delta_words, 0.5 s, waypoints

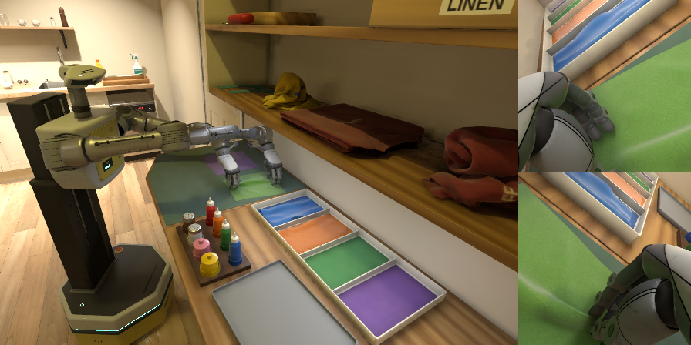R -110 673 1167, 0 100 0, 51 0 -86, 0, tips 18 45 133, 26 60 135, 7 58 134, -11 47 60. L 73 683 1243, 0 100 0, -51 0 86, 41, tips 14 -22 134, 26 -79 135, 7 -80 135, -11 -44 71. Base. Camera 699, 1 46 89, 100 -2 0

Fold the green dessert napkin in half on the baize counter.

R right 1 down 1 tipaway 0t501514495i498492497m499495498r500499500 L down 4 close 1t500500500i500499500m500500500r500500500 B500500500
